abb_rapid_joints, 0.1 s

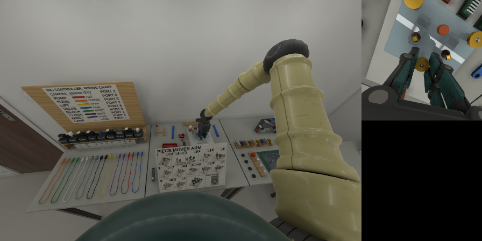R joints 113 21 19 100 -63 -29 31, 724 -237 69, 0 0 -100, 30 -95 0, 21. Torso joints 784. Base. Head -5 45. Camera 131 -8 855, 70 -6 -71, -9 -100 0
MoveAbsJ [113.2,20.9,18.7,99.9,-62.9,-28.6,30.5], vmax, fine, tool0;
g_MoveTo 21.5;
Set_torso [784.4];
Set_base [0.0,0.0,0.0];
Set_head [-5.1,45.0];

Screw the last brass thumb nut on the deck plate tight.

MoveAbsJ [114.6,16.6,14.4,99.7,-54.7,-25.3,51.5], vmax, fine, tool0;
g_MoveTo 15.8;
Set_torso [783.6];
